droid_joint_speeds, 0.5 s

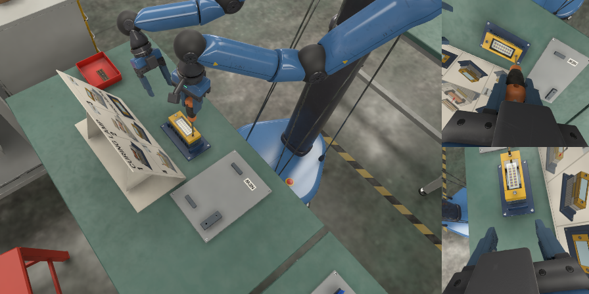R joints 26 21 67 32 -103 -113, 512 -296 952, 0 57 -82, 100 0 0, 68. L joints -35 33 76 0 -109 -131, 523 -100 1073, 1 -1 -100, -24 97 -1, 31. Torso joints 845. Base. Camera 844 347 1824, -35 -34 -88, -76 65 5

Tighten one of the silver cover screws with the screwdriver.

[0.00, -0.01, 0.02, 0.00, -0.01, 0.00, 0.28, 0.00, -0.01, 0.06, 0.00, -0.04, 0.07, 1.00, 0.000, 0.000, 0.000, 0.000]
